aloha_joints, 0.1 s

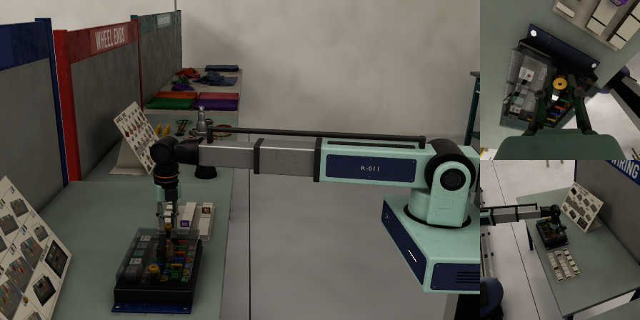R joints 11 89 136 136 0 -89 50, 769 -140 955, 0 0 -100, -88 -48 0, 24. Torso joints 710. Base. Camera 556 1092 1578, 0 -95 -32, -100 -1 2
[0.193, 1.547, 0.136, 0.136, 0.002, -1.548, 0.878, 0.25, 0.710, 0.000, 0.000, 0.000]

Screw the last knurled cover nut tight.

[0.193, 1.547, 0.136, 0.136, 0.001, -1.547, 1.602, 0.13, 0.710, 0.000, 0.000, 0.000]
